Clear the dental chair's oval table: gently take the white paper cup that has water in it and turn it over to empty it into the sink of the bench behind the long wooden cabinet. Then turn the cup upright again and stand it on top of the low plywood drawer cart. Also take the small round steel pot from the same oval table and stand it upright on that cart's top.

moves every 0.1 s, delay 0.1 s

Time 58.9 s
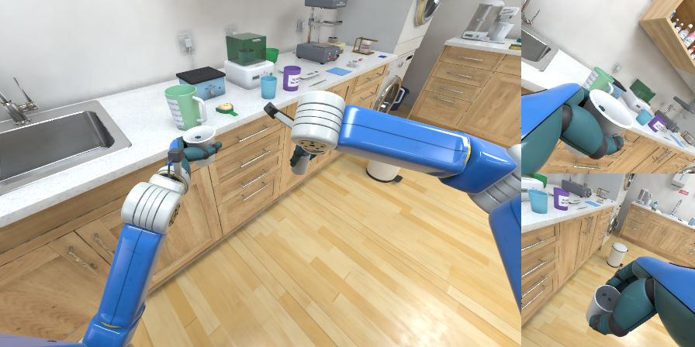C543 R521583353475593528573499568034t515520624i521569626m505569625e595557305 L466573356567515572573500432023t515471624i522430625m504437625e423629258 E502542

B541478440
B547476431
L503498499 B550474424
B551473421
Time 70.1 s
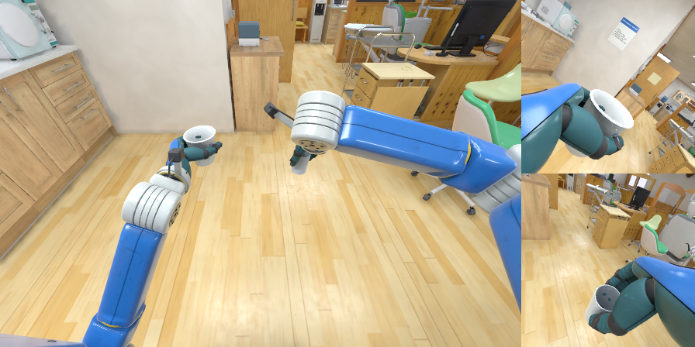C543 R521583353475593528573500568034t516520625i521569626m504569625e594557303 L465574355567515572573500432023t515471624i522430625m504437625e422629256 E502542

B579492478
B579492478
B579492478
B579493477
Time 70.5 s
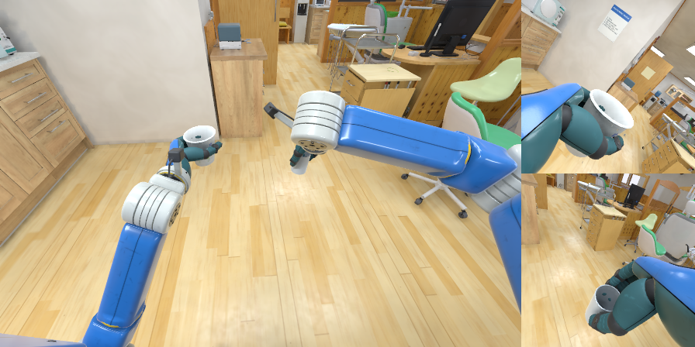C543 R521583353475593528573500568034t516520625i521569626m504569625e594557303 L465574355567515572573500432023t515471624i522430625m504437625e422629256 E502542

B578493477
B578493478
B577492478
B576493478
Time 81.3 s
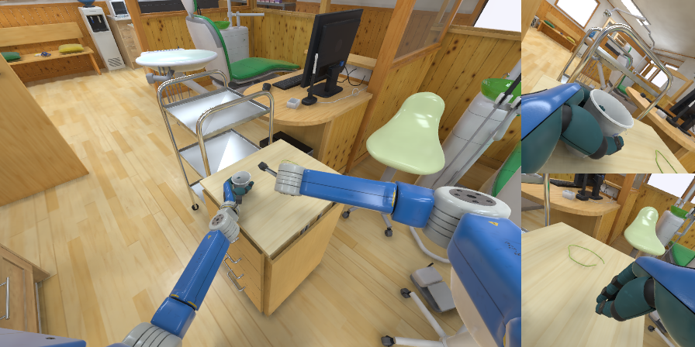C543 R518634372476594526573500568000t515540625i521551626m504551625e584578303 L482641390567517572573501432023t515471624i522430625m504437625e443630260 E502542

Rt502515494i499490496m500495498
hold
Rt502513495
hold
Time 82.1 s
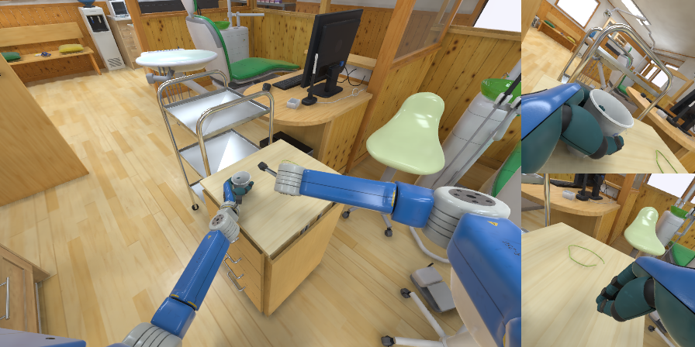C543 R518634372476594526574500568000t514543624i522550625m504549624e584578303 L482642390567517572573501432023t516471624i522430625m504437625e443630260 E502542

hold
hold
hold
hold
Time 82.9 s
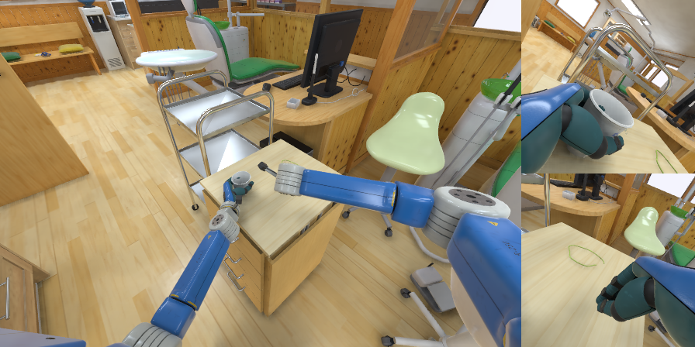C543 R518634372476594526573500568000t514543624i522550625m504549624e584578303 L482642390567517572573501432023t516471624i522430625m504437625e443630260 E502542

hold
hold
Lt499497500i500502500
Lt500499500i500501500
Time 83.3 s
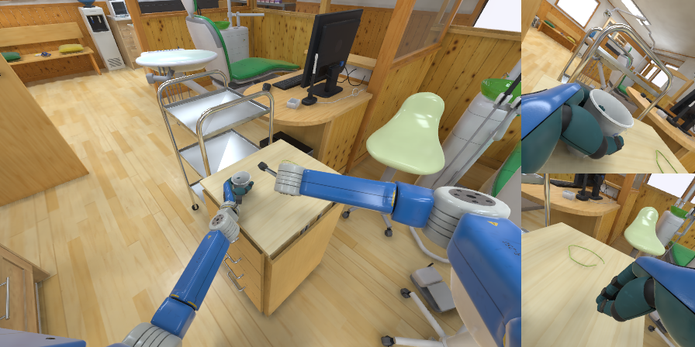C543 R518634372476594526574500568000t514543624i522550625m504549624e584578303 L482642390567517572573501432023t516471624i522430625m504437625e443630260 E502542

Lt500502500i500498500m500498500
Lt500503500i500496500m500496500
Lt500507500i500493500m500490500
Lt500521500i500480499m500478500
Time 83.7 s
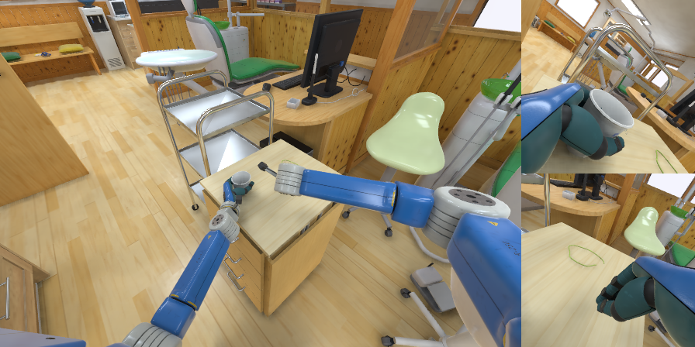C543 R518634372476594526574500568000t514543624i522550625m504549624e584578303 L482642390567517572573501432027t515474624i522428625m504435625e443630260 E502542

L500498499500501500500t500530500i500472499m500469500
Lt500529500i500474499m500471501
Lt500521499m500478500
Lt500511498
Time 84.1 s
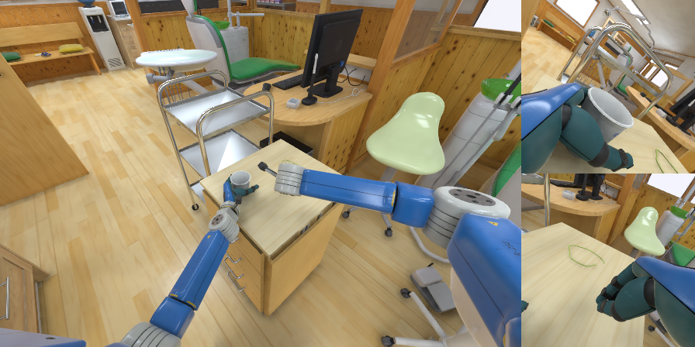C543 R518634372476594526573500568000t514543624i522550625m504549624e584578303 L482642390568517572573501431084t515501625i522399625m504405626e442630260 E502542

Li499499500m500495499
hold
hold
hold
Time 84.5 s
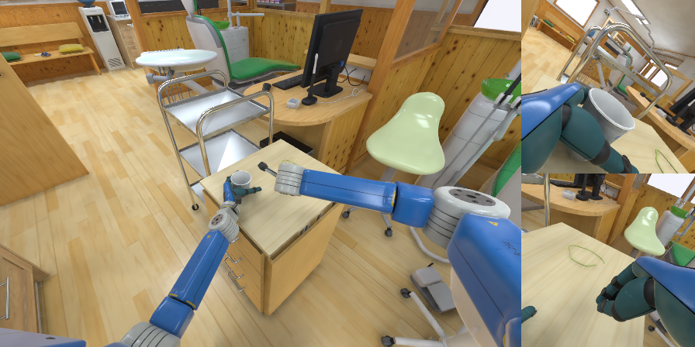C543 R518634372476594526573500568000t514543624i522550625m504549624e584578303 L482642390568517572573501431096t515512623i521394624m504394625e442630260 E502542

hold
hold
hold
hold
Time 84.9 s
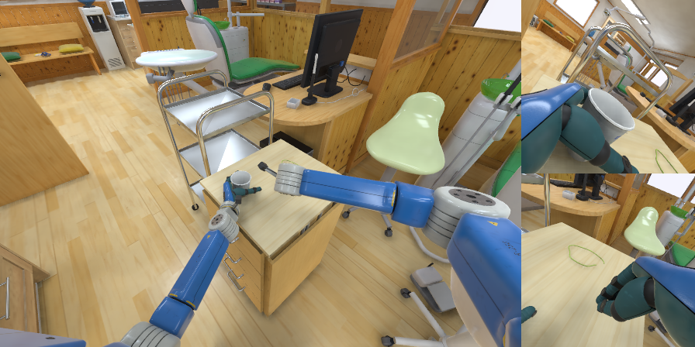C543 R518634372476594526574500568000t514543624i522550625m504549624e584578303 L482642390568517572573501431096t515512623i521394624m504394625e442630260 E502542

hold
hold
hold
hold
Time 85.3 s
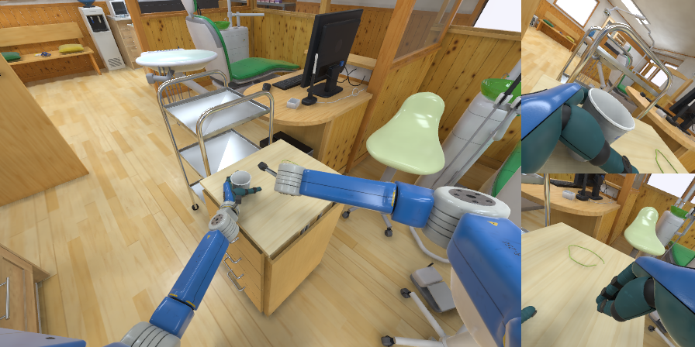C543 R518634372476594526574500568000t514543624i522550625m504549624e584578303 L482642390568517572573501431096t515512623i521394624m504394625e442630260 E502542

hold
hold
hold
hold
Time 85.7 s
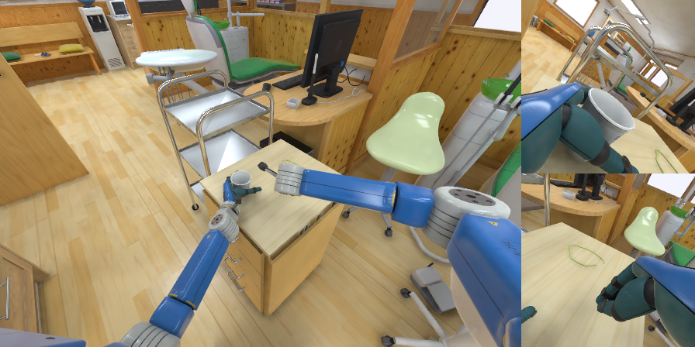C543 R518634372476594526573500568000t514543624i522550625m504549624e584578303 L482642390568517572573501431096t515512623i521394624m504394625e442630260 E502542

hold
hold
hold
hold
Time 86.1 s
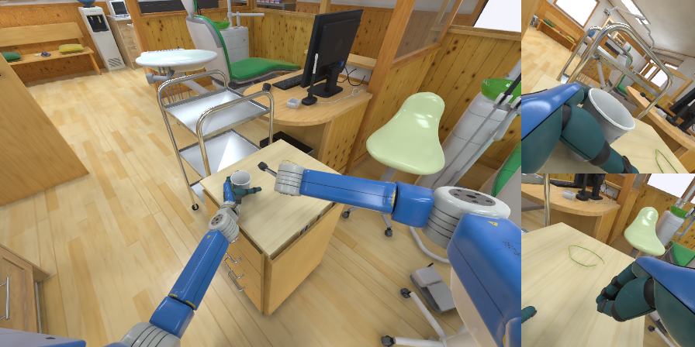C543 R518634372476594526573500568000t514543624i522550625m504549624e584578303 L482642390568517572573501431096t515512623i521394624m504394625e442630260 E502542

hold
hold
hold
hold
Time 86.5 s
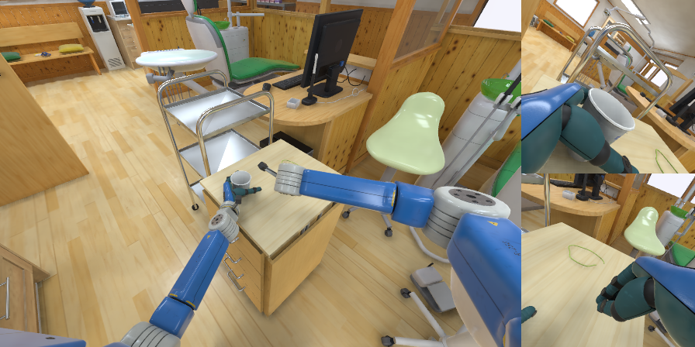C543 R518634372476594526573500568000t514543624i522550625m504549624e584578303 L482642390568517572573501431096t515512623i521394624m504394625e442630260 E502542

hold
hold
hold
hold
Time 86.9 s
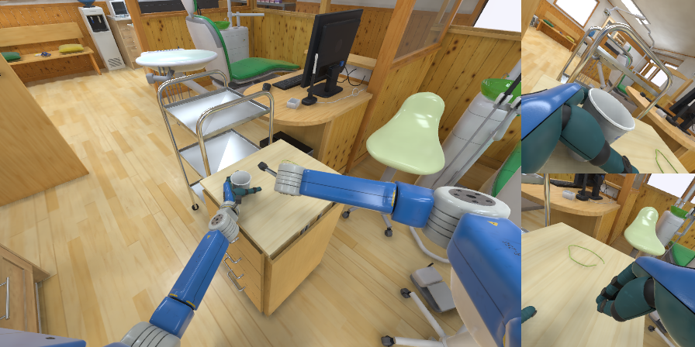C543 R518634372476594526573500568000t514543624i522550625m504549624e584578303 L482642390568517572573501431096t515512623i521394624m504394625e442630260 E502542

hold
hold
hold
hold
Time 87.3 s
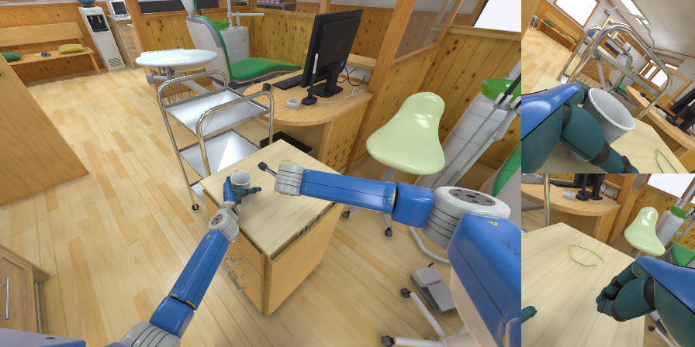C543 R518634372476594526574500568000t514543624i522550625m504549624e584578303 L482642390568517572573501431096t515512623i521394624m504394625e442630260 E502542

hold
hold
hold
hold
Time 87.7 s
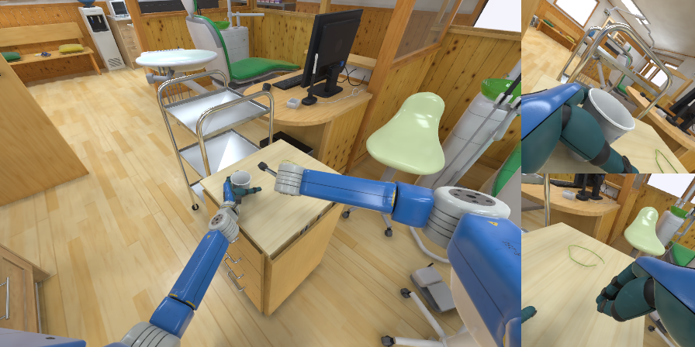C543 R518634372476594526574500568000t514543624i522550625m504549624e584578303 L482642390568517572573501431096t515512623i521394624m504394625e442630260 E502542

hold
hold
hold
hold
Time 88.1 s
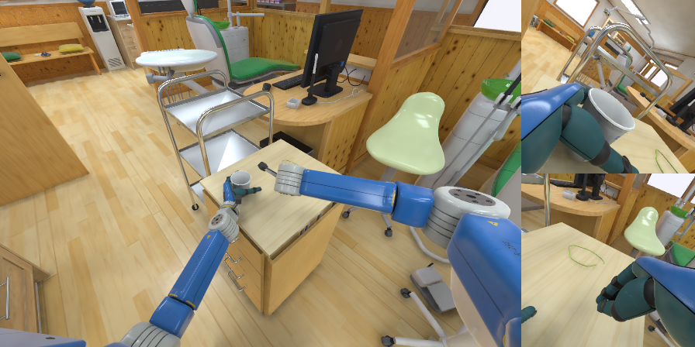C543 R518634372476594526574500568000t514543624i522550625m504549624e584578303 L482642390568517572573501431096t515512623i521394624m504394625e442630260 E502542

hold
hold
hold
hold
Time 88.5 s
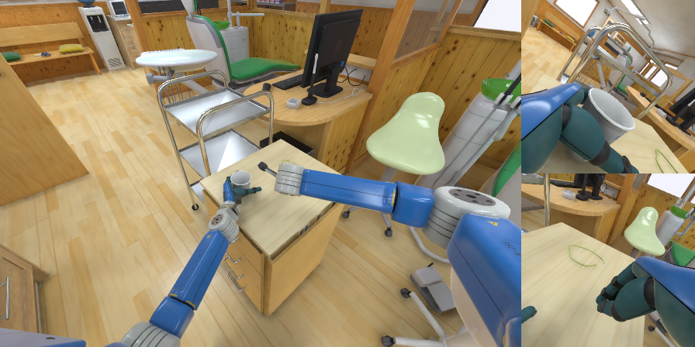C543 R518634372476594526574500568000t514543624i522550625m504549624e584578303 L482642390568517572573501431096t515512623i521394624m504394625e442630260 E502542

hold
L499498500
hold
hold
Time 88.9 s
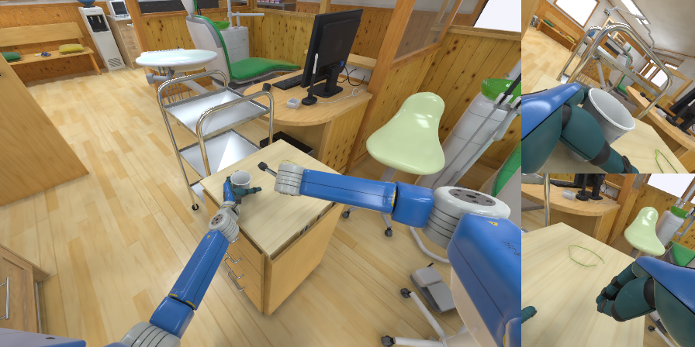C543 R518634372476594526574500568000t514543624i522550625m504549624e584578303 L482642390568517572573501431096t515512623i521394624m504394625e442630260 E502542

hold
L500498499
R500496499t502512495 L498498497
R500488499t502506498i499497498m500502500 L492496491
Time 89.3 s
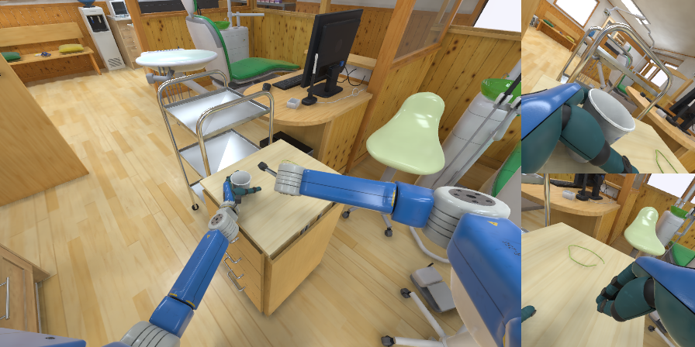C543 R518634372476594526574500568000t514543624i522550625m504549624e584578303 L482641390568517572573501431096t515512623i521394624m504394625e442630260 E502542

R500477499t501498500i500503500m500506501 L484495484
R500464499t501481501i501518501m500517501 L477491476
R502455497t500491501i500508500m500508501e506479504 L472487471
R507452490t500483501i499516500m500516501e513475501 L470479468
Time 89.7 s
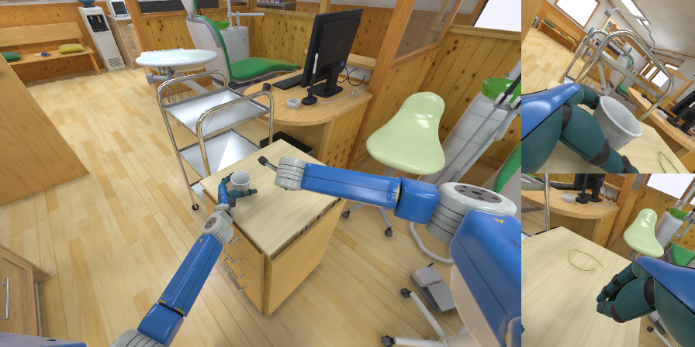C543 R518627372476594526573500568001t515539624i522555626m504556625e585575303 L477640385567517572573501431096t515512623i521394624m504394625e435631256 E502542

R515453482501501500500t500496500i499504499m500504500e520475496 L469472467
R523459474t500486500i500515500m500515500 L469466466500499500500
R529465469501501501500t500478500i500522500m500522500 L469465465500498500500t500499500i500501500m500501500
R533472465501501501500t500474499i500526500m500522500 L467470462500496500500e467492469
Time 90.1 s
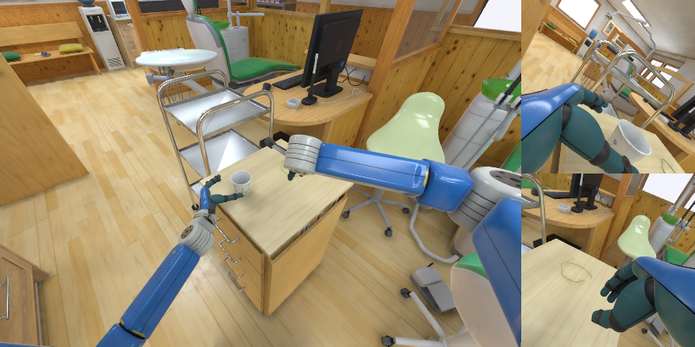C543 R523609366476593527574500567028t515525625i521569625m504568625e593566302 L465631373567517572573501432096t515512623i521394624m504394625e418630246 E502542

R535476463501501501500t500481499m500518499 L464478460500493500500t500498501i500502501m500502500e475493461
R535477462501501501500 L462486457500491500500m500502500
R535478462m500505500 L461492456499489500500t500497501i500503501m500503500
R535478463501501501500 L461496455499488500500e501496446
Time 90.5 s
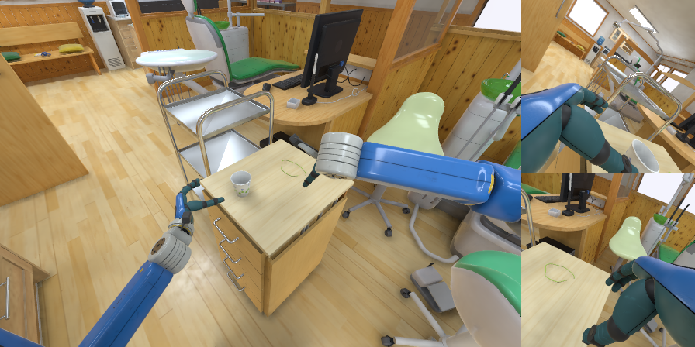C543 R536600353475592529575499566078t515501624i521594625m504593625e607561292 L452622358561518577578500438096t515511623i521396625m504396625e407628231 E502542

R533479465 L461499455499488500500t500497501i500503501m500501500e506494446
R528481470501501501500 L461501455499487500500t500491502i500504501m500503500e510492445
R521485476 L461502456499487500500t500497500i500503500m500504500e515490446
R512492486 L462503456499487500500t500492501i500504501m500503500e519488448
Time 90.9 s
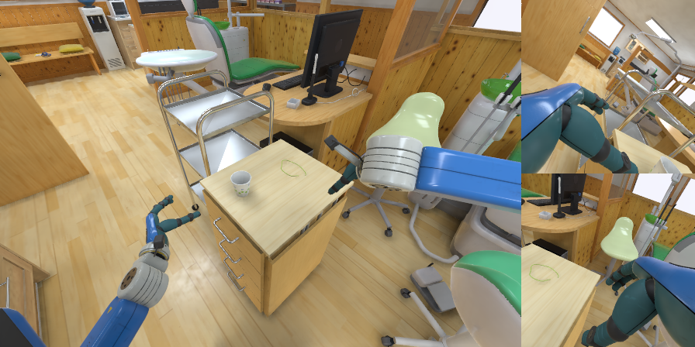C543 R548592341474591531575499566080t515499624i521594625m504595625e619553278 L436622341548520585587499451093t516507625i521399626m504398625e408625211 E502542

L462503456499487500500t499500499i500502499m500504500e521486449
L461504455499486500500t500494501i500504501e524483451
L461503456499486501500t500500499i500501499m500504500e526481454
L461503456499487501500t500498500m500502500e528480458
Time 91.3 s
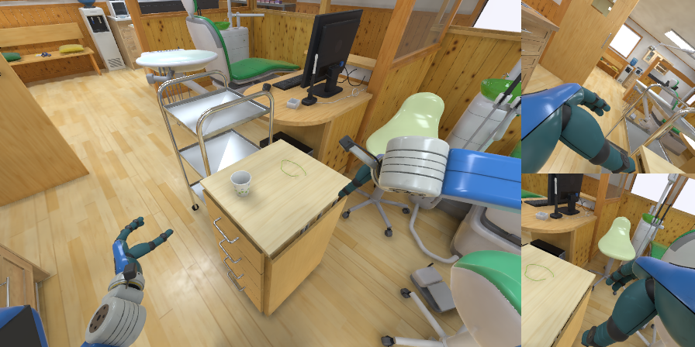C543 R552590338474591531576500565080t515499624i521594625m504595625e622551274 L421623324533521592594499467082t515501625i521404626m504403625e415619191 E502542

L462502456499487500500t500492500i500504500m500504500e529479461
L461503456499487500500t500499500i501500500m500502500e530479465
L462502456499487500500t500492500i500505501m500504500e531479470
L461503456499487500500t500503499i500502499m500502500e532479474
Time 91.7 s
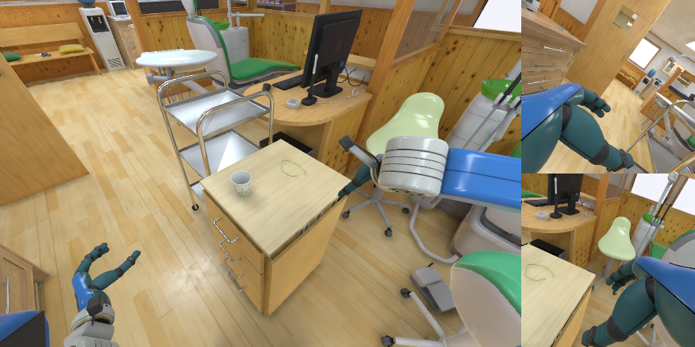C543 R551590338474591531576500565080t515499624i521594625m504595625e622551274 L406625308517523596599499483074t515495625i521407626m504406625e426611176 E502542

L461503455499486500500t500496500i500502500m500503500e532480478
L461503456499486500500t500503499i500501499e531482482
L462503456499487500500t500496500i500501500m500502500e529485486
L462503457499487501500t500487500i500507501m500505500e526486489
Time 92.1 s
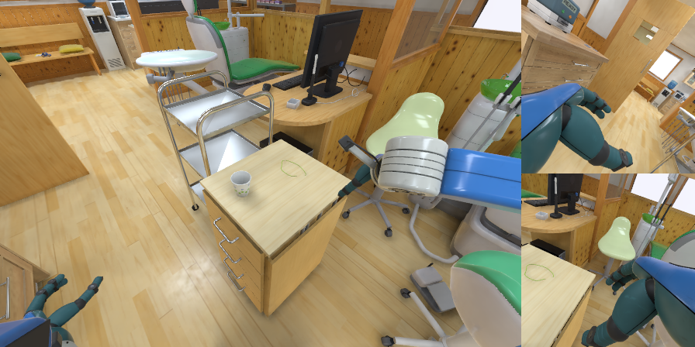C543 R551590338474591531576500565080t515499624i521594625m504595625e622551274 L390626291500525597600499501070t515494625i521409626m504409625e437603167 E502542

L461503456499486501500t500498500i500501500m500501500e525489493
L461503456499486500500t500493500i500506500m500504500e524492496
L462503457499487500500t500505499i500501499e518493497
L464503460498488500500t500502499i500498499m500501500e508493496
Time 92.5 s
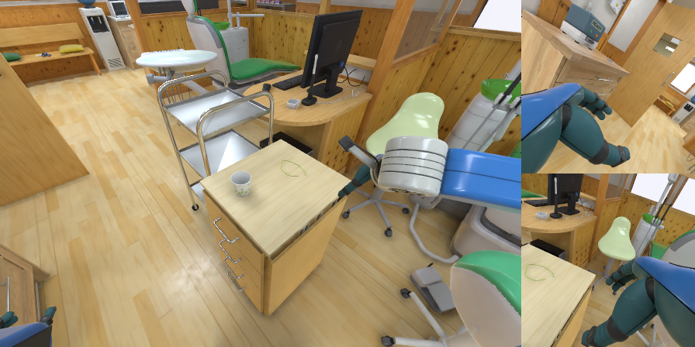C543 R551590338474591531576500565080t515499624i521594625m504595625e622551274 L375628274483526595598500518061t515488625i521413626m504412625e447599163 E502542

L468502465498489500500t500504500i500500499m500501500e503494496
L480501478499493500500i500501500e501497498
L492500490e501499500
Le501500500
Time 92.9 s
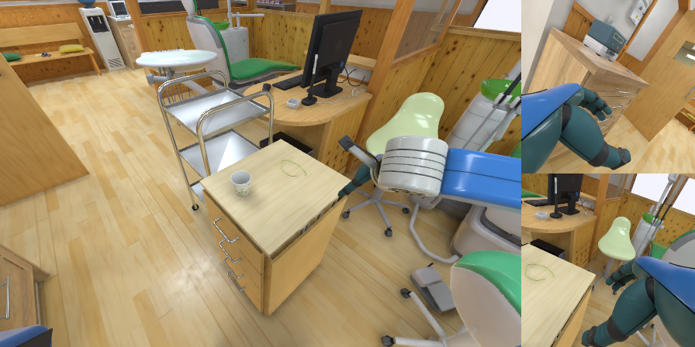C543 R551590338474591531576500565080t515499624i521594625m504595625e622551274 L363629261470528591595500531062t515491624i521414625m504414625e449596162 E502542

hold
hold
hold
hold
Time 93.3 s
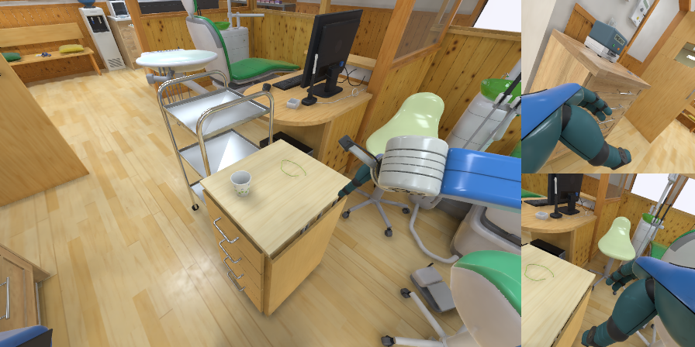C543 R551590338474591531576500565080t515499624i521594625m504595625e622551274 L363629260470528591595500531062t515491625i521415625m504414625e449596162 E502542

L499500501
hold
hold
hold
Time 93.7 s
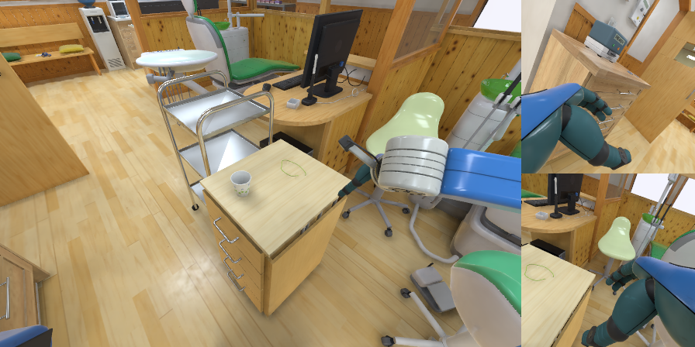C543 R551590338474591531576500565080t515499624i521594625m504595625e622551274 L363629261470528591595500531062t515491625i521415625m504414625e449596162 E502542

B500500499
B499497493
B497493482
B495489469
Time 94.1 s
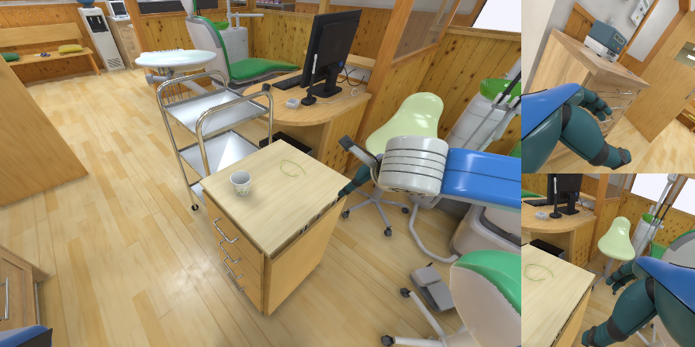C543 R552590338474591531576500565080t515499624i521594625m504595625e624551272 L363629261470528591595500531062t515491625i521415625m504414625e450596162 E502542

B492485457
B490481446
B488478436
B487475428
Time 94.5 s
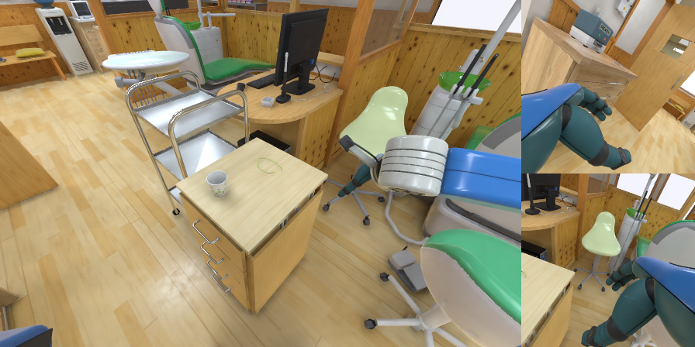C543 R552590338474591531576500565080t515499624i521594625m504595625e623551274 L363629261470528591595500531062t515491625i521415625m504414625e450596162 E502542

B485473423
B484472419
B484473419
B485473419
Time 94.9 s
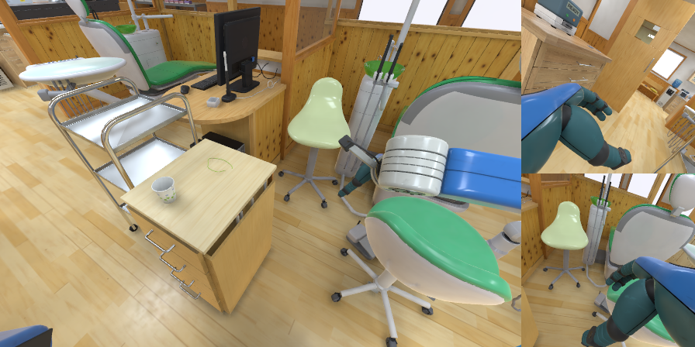C543 R551590338474591531576500565080t515499624i521594625m504595625e622551274 L363629261470528591595500531062t515491625i521415625m504414625e449596162 E502542

B486474423
B487475428
B488478436
L499500499 B490481445
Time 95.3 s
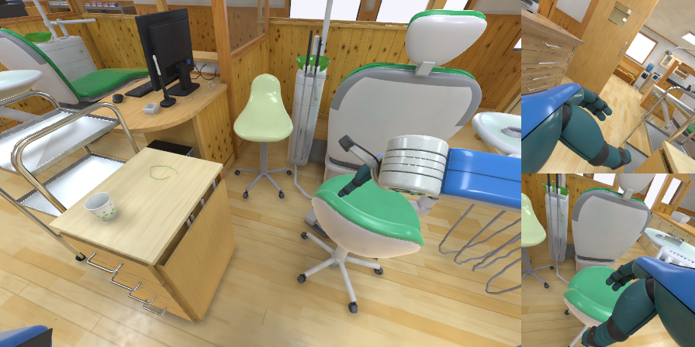C543 R551590338473591531576500565080t515499624i521594625m504595625e624551271 L363629261470528591595501531062t515491625i521415625m504414625e449596162 E502542

B492485456
B494488468
R497498500 B496493481
B499498491
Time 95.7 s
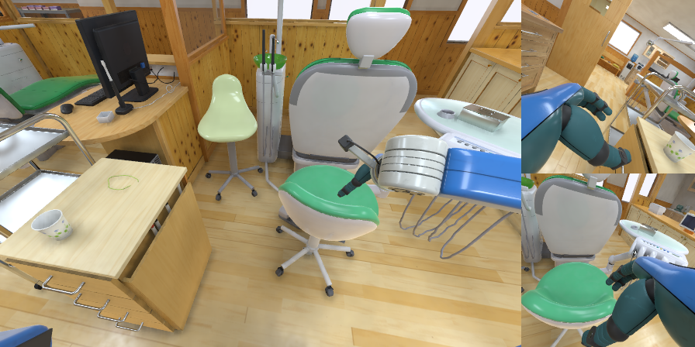C543 R551590338473591531576500565080t515499624i521594625m504595625e621551275 L363629261470528591595501531062t515491625i521415625m504414625e448596162 E502542

B503501492
B507502485
B510503475
B514504464
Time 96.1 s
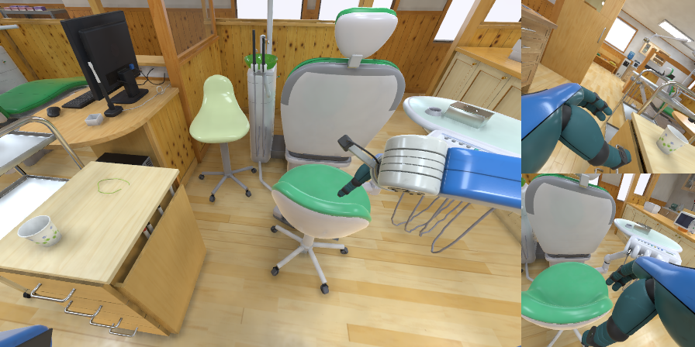C543 R551590338474591531576499565080t515499624i521594625m504595625e621551275 L363629261470528591595500531062t515491625i521415625m504414625e449596162 E502542

B518505454
B521506446
B523507438
B526507431
